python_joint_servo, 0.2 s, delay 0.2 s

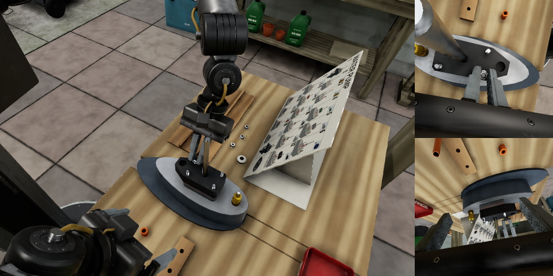R joints 62 22 -59 117 -82 -23 97, 466 -8 992, 17 56 -81, -96 29 0, 110. L joints 100 43 -123 108 -42 15 -125, 480 213 949, -8 -44 -90, -98 18 0, 12. Torso joints 790. Base. Camera 602 -128 1468, -18 61 -77, 94 34 5
right.servo_j([1.076, 0.377, -1.027, 2.046, -1.434, -0.404, 1.687])
right.gripper.move(0.110)
left.servo_j([1.752, 0.755, -2.144, 1.889, -0.730, 0.265, -2.177])
left.gripper.move(0.012)
torso.move(0.790)
base.move(0.000, 0.000, 0.000)

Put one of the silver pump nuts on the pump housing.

right.servo_j([1.076, 0.378, -1.026, 2.047, -1.434, -0.404, 1.688])
left.servo_j([1.752, 0.751, -2.146, 1.889, -0.736, 0.263, -2.173])
left.gripper.move(0.022)
